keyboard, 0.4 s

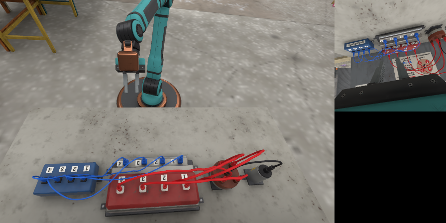R -106 463 435, 7 61 -79, 100 1 9, 30. Base. Camera 720, 6 81 59, 100 -8 0

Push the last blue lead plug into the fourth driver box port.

> d21 r8 w13 i1 e1
